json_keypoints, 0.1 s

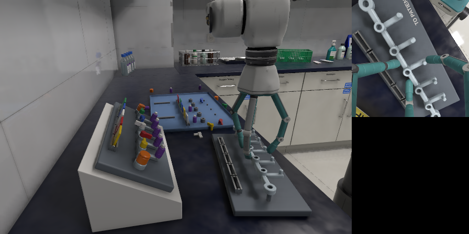R 502 -93 54, -4 1 -100, -2 100 1, 50, tips 0 -28 198, 36 19 200, -24 11 198. Base. Camera 867 217 326, -43 -82 -38, -88 47 -2
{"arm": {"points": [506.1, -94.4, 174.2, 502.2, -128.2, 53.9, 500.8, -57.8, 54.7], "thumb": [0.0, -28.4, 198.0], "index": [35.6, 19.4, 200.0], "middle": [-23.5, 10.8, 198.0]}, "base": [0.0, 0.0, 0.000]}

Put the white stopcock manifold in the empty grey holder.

{"arm": {"points": [506.5, -94.6, 173.0, 502.6, -120.8, 52.8, 501.5, -65.5, 53.5], "thumb": [0.0, -24.6, 197.1], "index": [21.6, 10.4, 197.0], "middle": [-18.5, 12.8, 197.1]}, "base": [0.0, 0.1, 0.000]}
